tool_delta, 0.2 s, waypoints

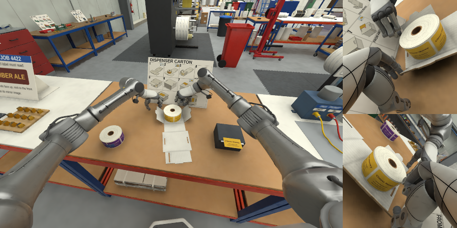R 56 531 637, -27 95 15, -95 -23 -24, 5, tips 15 25 122, 23 45 69, 7 47 80, -11 43 71. L -111 540 626, 2 99 11, -91 7 -40, 54, tips 13 -16 134, 25 -86 136, 6 -86 136, -11 -86 131. Base. Camera 1428, 0 69 72, 100 0 0

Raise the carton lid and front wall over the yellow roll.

R506501499500500500501t500500500i500500500m500500501r500500499 L506503500500500500501t499500500i499499500m500500500 B500500500
